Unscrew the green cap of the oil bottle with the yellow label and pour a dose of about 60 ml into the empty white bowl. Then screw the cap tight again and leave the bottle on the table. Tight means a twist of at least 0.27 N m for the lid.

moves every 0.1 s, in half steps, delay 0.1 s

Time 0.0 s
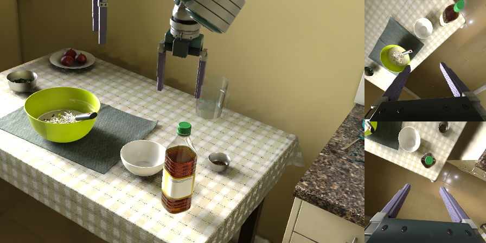C531 R511628496500600501597500476080e519557441 L458615538500600500532500405080e412554570

hold
R505506504504500502500 L501502503501498498500
R513514515511502505500 L501506507499496497500
R526524525521504507500 L503512512496494494500
R540528533530506507500 L505516518495492491500
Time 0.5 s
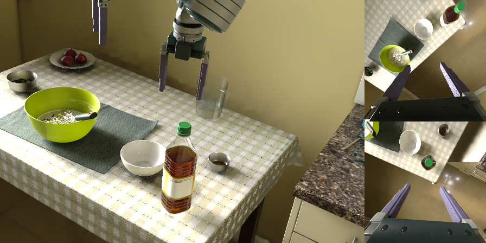C531 R512630498498600506597504475080e519556441 L458616539502600499533499406080e411555570

R549528537536506503500 L507516519496490489500
R552524536539506500500 L506516520497488488500
R549518533538504498500 L506516520495488487500
R543514530539504496500 L504516520494490489500
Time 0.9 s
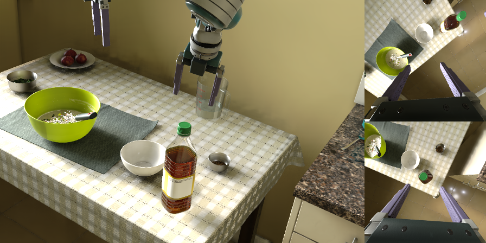C531 R523636506496594533596513474080e519553437 L459620544511599496541492409080e404557572

R534512526540504494500 L506516520494490489500
R525510522538504493500 L504516520494490489500
R516508518538506493500 L504514520494490489500
R509508515539508491500 L505514522494490489500
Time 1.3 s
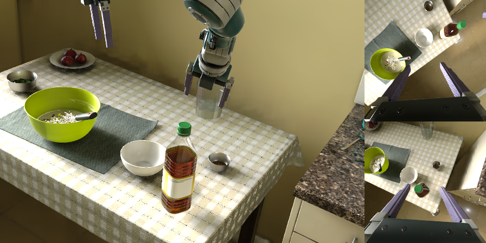C531 R528638510500584555595516475080e518552436 L460623547518598493545486412080e399559573

R498508510537510490500 L506514520493488490500
R489506506535512490500 L504512521493488490500
R482506501534516489500 L504512521494490489500
R477506492530520487500 L504512521494490489500
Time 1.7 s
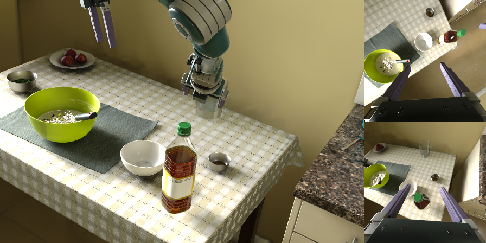C531 R527640512510567574594517472080e513558431 L461625552525596491551478417080e394561573

R473504486526524485500 L506512520493490490500
R471500482523526484500 L504510520493490490500
R466496483521528483500 L504510520492490488500
R462492483516530483500e362544491 L504510521492490490500
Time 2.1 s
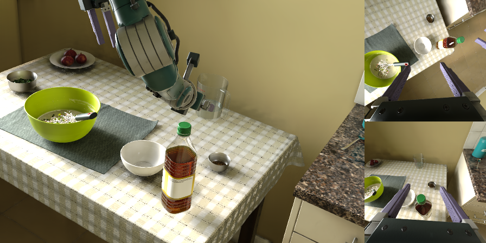C531 R521640508532549581589513457080e486573422 L462628556534593488555469422080e387563573

R459486484514532482500 L504508521492490490500
R457480487513532482500 L504508521492490490500
R458470492511532481500 L504508521492490490500
R459462495511532481500 L504508521493490490500
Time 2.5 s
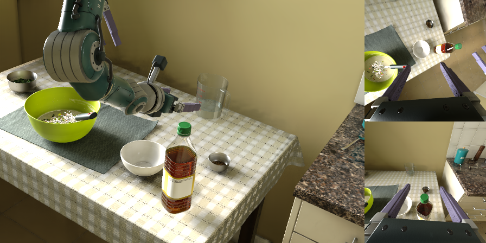C531 R512636505555536575579506439080e458578424 L463630561542589485558461428080e384564573

R460454495508532482500 L502508521492490490500
R462448496508532482500e410484534 L501506522492490490500
R464440497507534484500e424480534 L503506523492490490500
R467438496509536484500e439478528 L504506521491490491500
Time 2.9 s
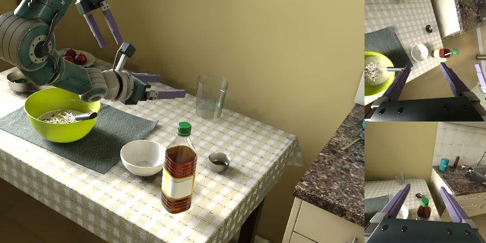C531 R505627504573526563565501424080e443576429 L463631565548586483559453434080e381565572

R473444492508532488500e457482522 L502504521493492492500
R480458491504524491500e475486513 L502502516494494493500
R487474494502514496500e487492505 L500502509495496496500
R495488498501506498500
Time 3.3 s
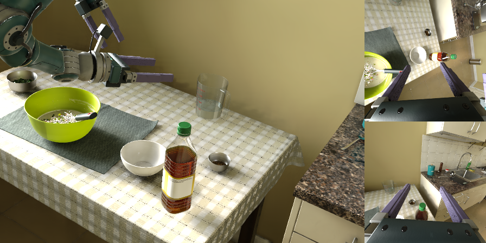C531 R500616502586518547548500412080e432571434 L463632568554582481560447440080e379565571

hold
L500500500
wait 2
R501502503
R499506502
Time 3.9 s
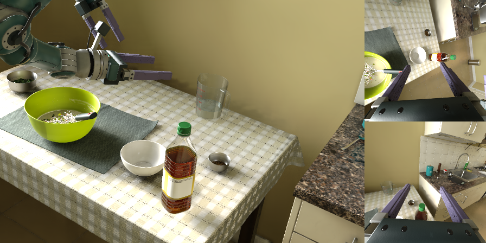C531 R500616502587518547547500412080e432571434 L463632568554582481560447441080e379566571

R500510500e502512501 Le497506503
R500514500e501516498 Le496508505
R500518500e498520499 L500498500e493512506
R500522500e500522500 Le494512504
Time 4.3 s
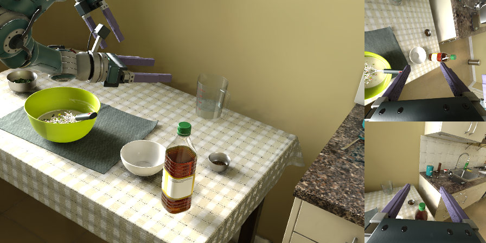C531 R500618503587518547547500412080e432574434 L463632568554582481560447440080e378567572

R500526500e500526500 Le493514506
R500528500e500528500 Le495516506
R500532500e500532500 Le495518506
R500534500e500534500 Le493520506
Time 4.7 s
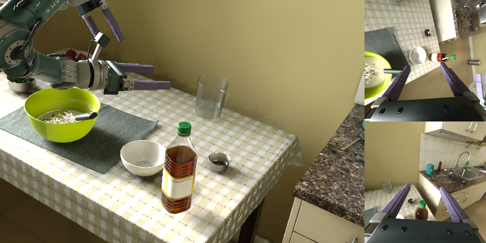C531 R500623503587518547547500412080e432578434 L463632568554582481560447441080e378569573

R500538500e500538500 Le494522508
R500540500e498540499 Le494524508
R500542500e498544499 Le494526508
R500544500e500544500 Le495526506
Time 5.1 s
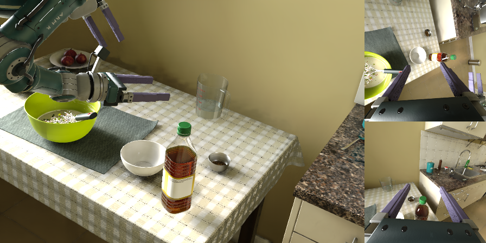C531 R500632503587518547547500412080e432588434 L463632568554582481560447441080e376575575

R500546500e502544501 L500498500e495526506
R500548500e502546501 Le498524505
R500548500e502548501 Le498526505
R500550500e502548501 Le499526506
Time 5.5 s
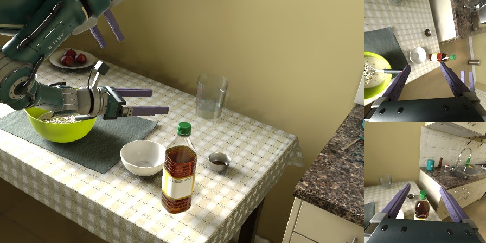C531 R500641503587517547547500412080e433598434 L463632568554582481560447441080e376580576

R500550500e501546503 Le499526506
R500550500e501546503 Le499524506
R500546500e500544500 Le500524504
R500544500e500544500 Le502526505
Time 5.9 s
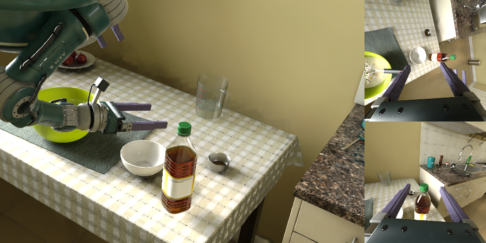C531 R500651503587517547547500412080e433607434 L463632568554582481560447441080e376585577

R500542500e500542500 Le502526505
R500540500e498540499 Le502524505
R500540500e498542499 L500502500e502524505
R500540500e496542498 Le503526503
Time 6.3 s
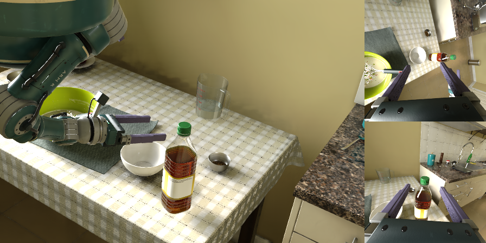C531 R500660503587517547547500412080e433616434 L463632568554582481560447441080e376590578

R500538500e496540498 Le505526504
R500536500e496538498 Le505526504
R500532500e498534499 Le505522502
R500528500e498530499 Le504518502
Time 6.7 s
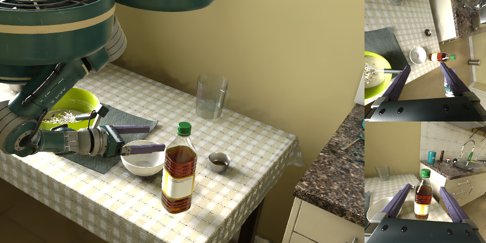C531 R500668503587518547547500412080e432624434 L463632568554582481560447441080e377596579

R500524500e500524500 Le504514502
R500522500e500520500 L500502500e502512501
R500518500e500516500 Le502508501
R500514500e500514500 L500502500
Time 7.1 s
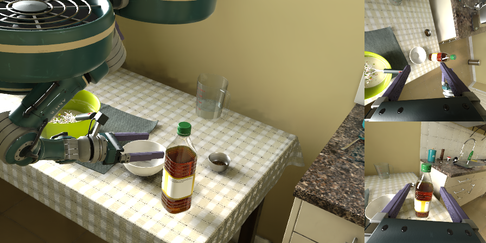C531 R500672503587518547547500412080e432627434 L463632568554582481560447441080e377597579

R500508500e500510500
R500504500e500504500
hold
hold
